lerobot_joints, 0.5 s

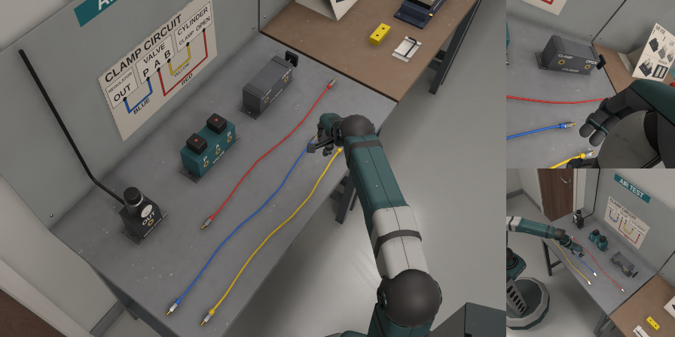R joints 68 4 95 43 4, 276 -487 214, 4 1 -100, 33 -94 0, 27, tips 15 26 124, 21 68 125, 4 68 125. Torso joints 482. Base. Camera 264 250 1238, 14 -51 -85, -97 -25 -1
{"j1.pos": 68.0, "j2.pos": 4.0, "j3.pos": 95.3, "j4.pos": 43.4, "j5.pos": 3.6, "grip.pos": 28, "thumb_x.pos": 15.1, "thumb_y.pos": 26.1, "thumb_z.pos": 124.4, "index_x.pos": 21.1, "index_y.pos": 67.6, "index_z.pos": 125.2, "middle_x.pos": 4.2, "middle_y.pos": 67.8, "middle_z.pos": 125.2, "t1.pos": 482.1, "forward.pos": 0.0, "left.pos": 0.0, "turn_left.pos": 0.0}

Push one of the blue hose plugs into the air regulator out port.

{"j1.pos": 68.0, "j2.pos": 4.0, "j3.pos": 95.2, "j4.pos": 43.5, "j5.pos": 3.6, "grip.pos": 28, "thumb_x.pos": 15.1, "thumb_y.pos": 25.8, "thumb_z.pos": 124.4, "index_x.pos": 21.0, "index_y.pos": 67.3, "index_z.pos": 125.8, "middle_x.pos": 4.2, "middle_y.pos": 68.3, "middle_z.pos": 125.8, "t1.pos": 482.1, "forward.pos": 76.2, "left.pos": 9.4, "turn_left.pos": 14.4}
